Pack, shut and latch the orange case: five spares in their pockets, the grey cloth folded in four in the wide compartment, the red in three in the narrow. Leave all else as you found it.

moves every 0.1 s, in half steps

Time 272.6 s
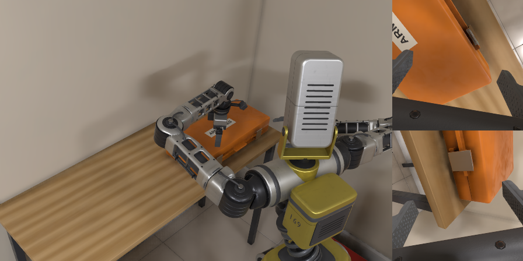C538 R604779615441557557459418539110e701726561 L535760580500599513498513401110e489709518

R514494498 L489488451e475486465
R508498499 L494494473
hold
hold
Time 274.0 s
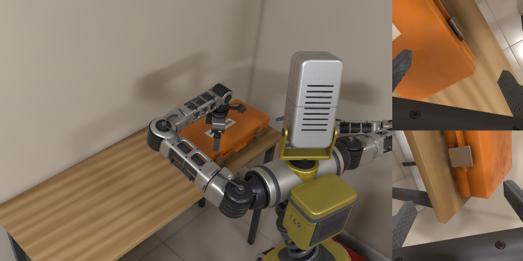C538 R606778614441557557459418539110e703726558 L533758574500599512498512401110e485707513

hold
hold
hold
hold
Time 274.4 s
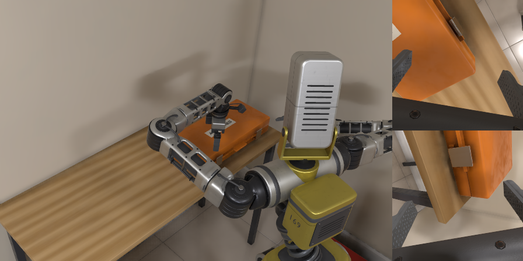C538 R606778614441557557459418539110e703726558 L533758574500599512498512401110e485707513

done
